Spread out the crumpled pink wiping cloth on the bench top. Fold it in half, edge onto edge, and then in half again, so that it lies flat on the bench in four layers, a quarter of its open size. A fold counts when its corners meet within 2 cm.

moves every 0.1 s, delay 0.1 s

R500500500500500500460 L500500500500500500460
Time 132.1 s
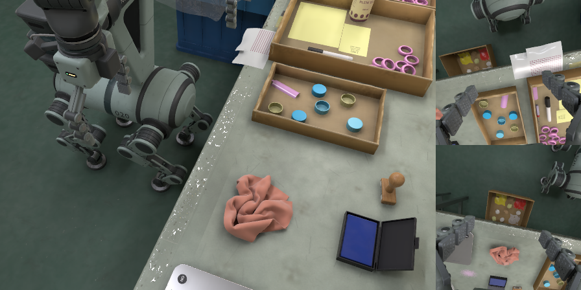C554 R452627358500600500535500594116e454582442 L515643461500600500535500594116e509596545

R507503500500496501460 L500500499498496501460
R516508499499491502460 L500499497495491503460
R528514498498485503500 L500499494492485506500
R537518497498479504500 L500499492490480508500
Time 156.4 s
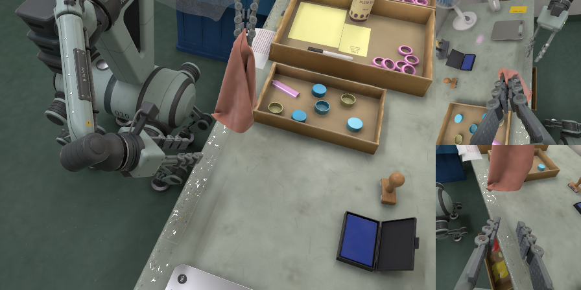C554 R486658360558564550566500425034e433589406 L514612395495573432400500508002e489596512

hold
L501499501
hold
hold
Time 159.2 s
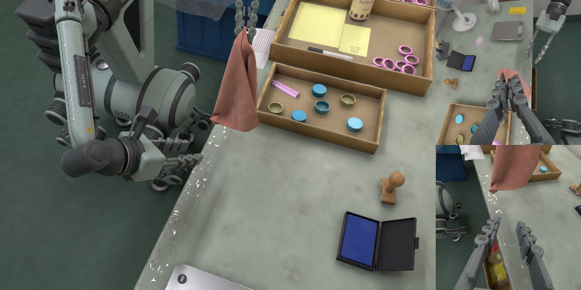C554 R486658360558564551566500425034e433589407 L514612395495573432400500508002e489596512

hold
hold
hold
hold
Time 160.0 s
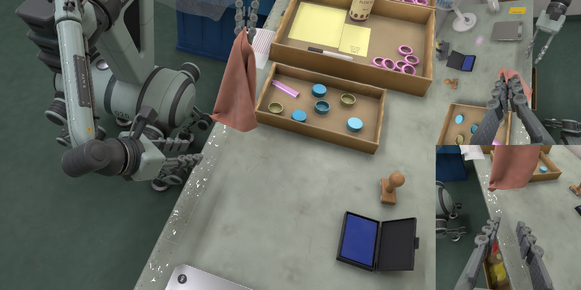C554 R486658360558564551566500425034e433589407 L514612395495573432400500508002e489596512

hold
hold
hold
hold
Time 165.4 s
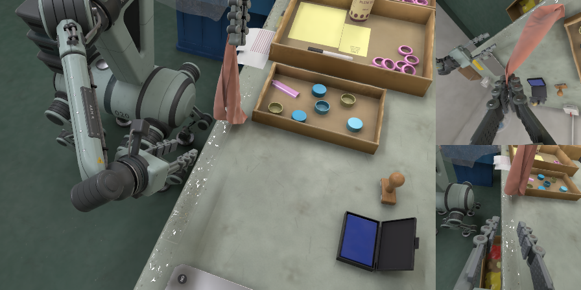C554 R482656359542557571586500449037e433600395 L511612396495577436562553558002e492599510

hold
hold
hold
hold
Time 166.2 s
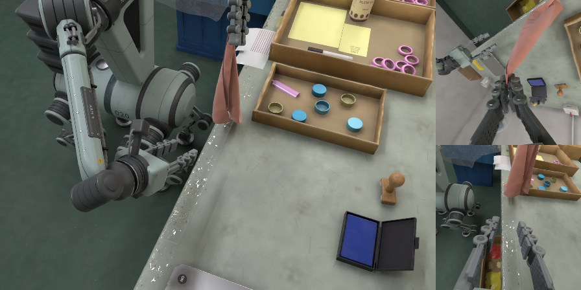C554 R482656359542557571586500449037e433600395 L511612396495577436562553558002e492599510

hold
hold
hold
hold
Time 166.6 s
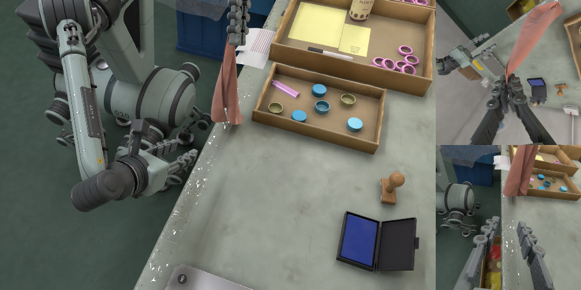C554 R482656359542557571586500449037e433600395 L511612396495577436562553558002e492599510

hold
hold
hold
hold
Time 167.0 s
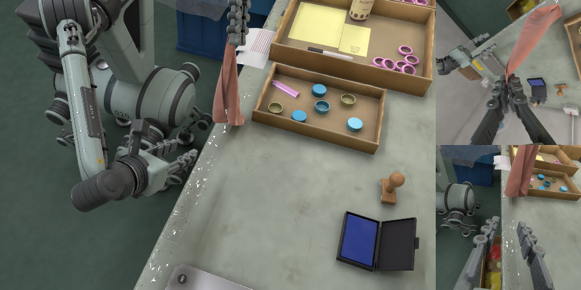C554 R482656359542557571586500449037e433600395 L511612396495577436562553558002e492599510

hold
hold
hold
hold
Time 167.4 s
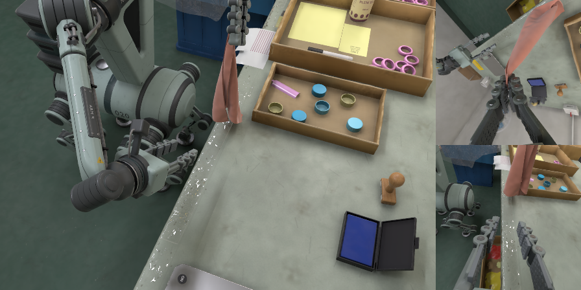C554 R482656359542557571586500449037e433600395 L511612396495577436562553558002e492599510

hold
hold
hold
hold
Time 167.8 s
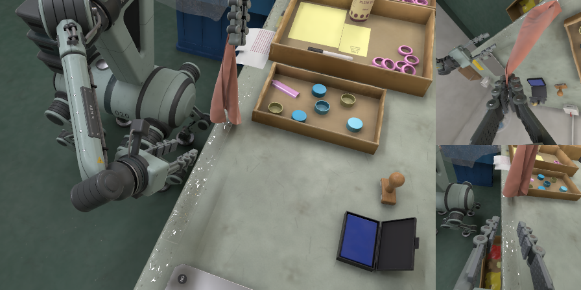C554 R482656359542557571586500449037e433600395 L511612396495577436562553558002e492599510

hold
hold
hold
hold
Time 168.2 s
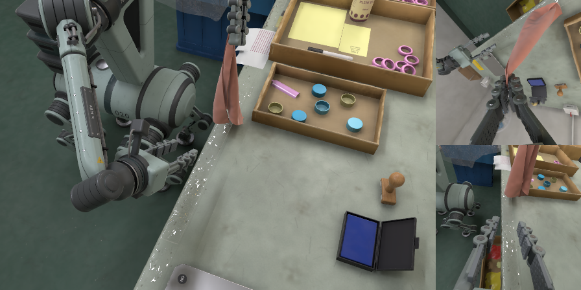C554 R482656359542557571586500449037e433600395 L511612396495577436562553558002e492599510

hold
hold
hold
hold
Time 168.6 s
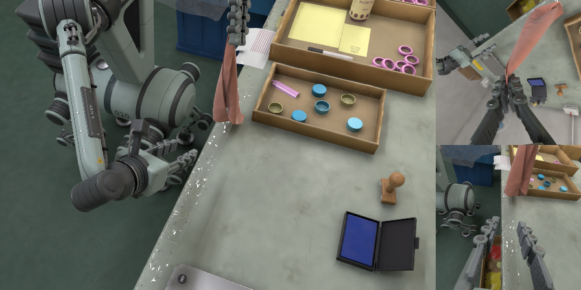C554 R482656359542557571586500449037e433600395 L511612396495577436562553558002e492599510

hold
hold
hold
hold
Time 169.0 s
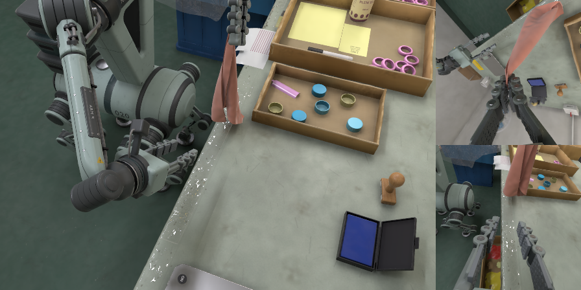C554 R482656359542557571586500449037e433600395 L511612396495577436562553558002e492599510

hold
hold
hold
hold
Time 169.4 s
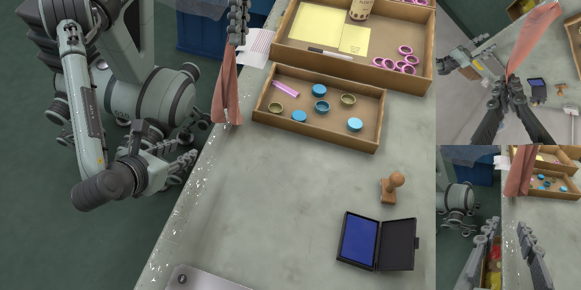C554 R482656359542557571586500449037e433600395 L511612396495577436562553558002e492599510

hold
hold
hold
hold
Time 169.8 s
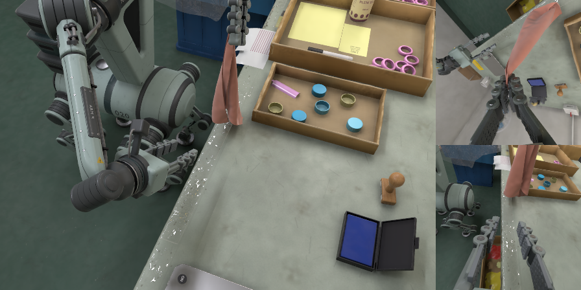C554 R482656359542557571586500449037e433600395 L511612396495577436562553558002e492599510

hold
hold
hold
hold
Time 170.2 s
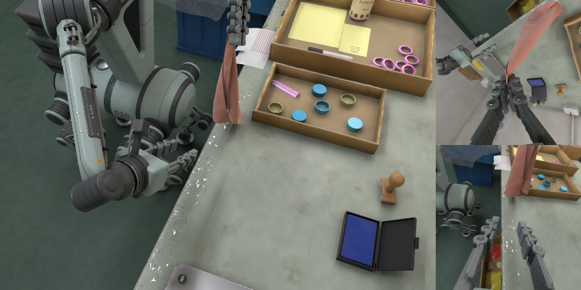C554 R482656359542557571586500449037e433600395 L511612396495577436562553558002e492599510

hold
R501500501500499500519
R506502506500497500500
R512505513500494500500
R519507519500490500500
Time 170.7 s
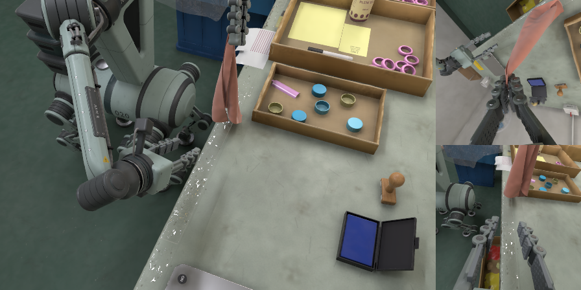C554 R485657362538557573589500454049e436600396 L511612396495577436562553558002e492599510

R523509524500487500500
R525510525500487500500
R525510525500487500500
R522510525500488500500e525507511
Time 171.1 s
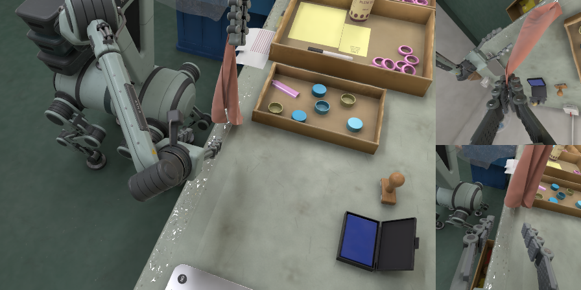C554 R494661372525557578595500470056e444602398 L511612396495577436562552558002e492599510

R518509525500490500500e524504514
R513508523500494500500e517498514
R508506520e509493514
R506506519e505491513
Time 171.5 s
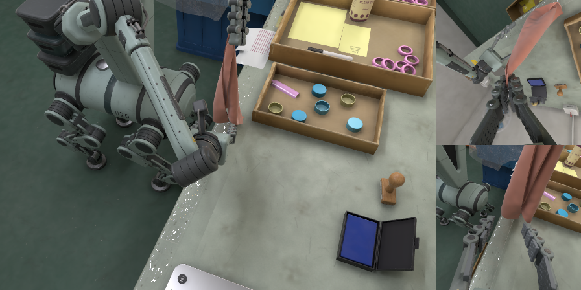C554 R501665384514557581598500482056e454603405 L511612396495577436562553558002e492599510

R505506519e504491513
R503505515e504492511
R501503510e503495508
R501501505
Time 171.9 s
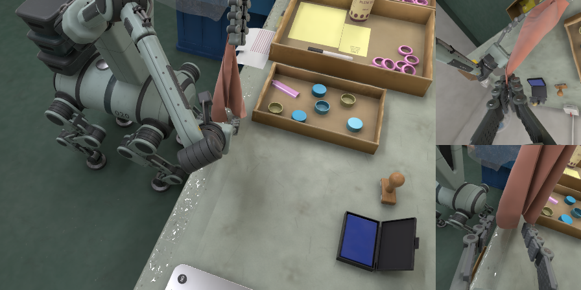C554 R503667390515557580598500482056e455600409 L511612396495577436562553558002e492599510

hold
R500500500
hold
hold
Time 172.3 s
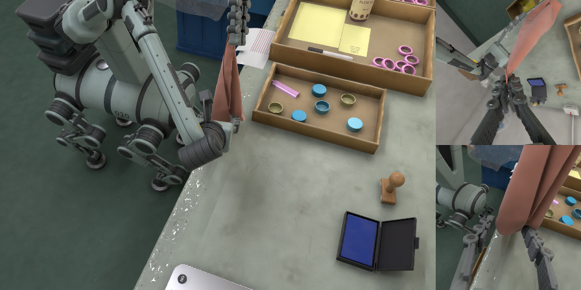C554 R503668391515557581598500482056e456600410 L511612396495577436562553558002e492599510

hold
hold
hold
hold
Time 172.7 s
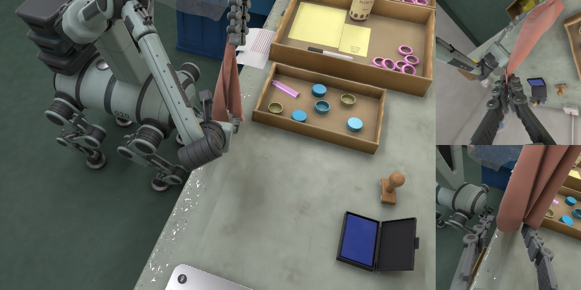C554 R503668391515557581598500482056e456600410 L511612396495577436562553558002e492599510

hold
hold
hold
hold
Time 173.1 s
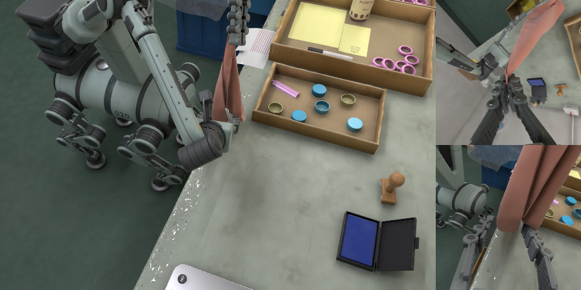C554 R503668391515557581598500482056e456600410 L511612396495577436562553558002e492599510

hold
hold
hold
hold
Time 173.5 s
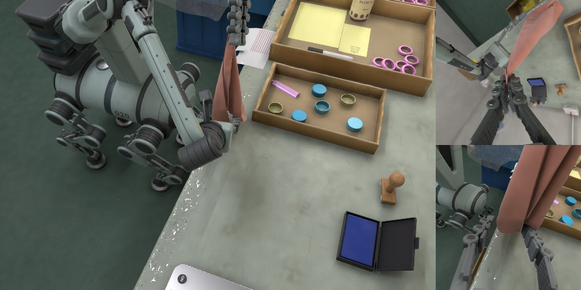C554 R503668391515557581598500482056e456600410 L511612396495577436562553558002e492599510

hold
hold
hold
hold
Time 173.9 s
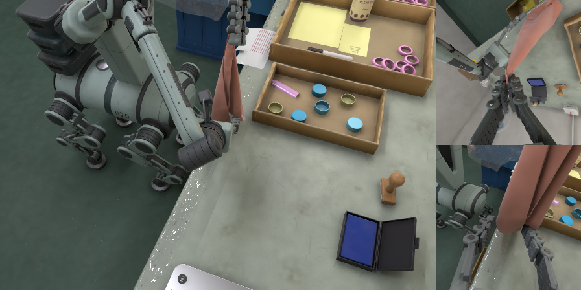C554 R503668391515557581598500482056e456600410 L511612396495577436562553558002e492599510

hold
hold
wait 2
R500500500500500500460
R500500501500500500460
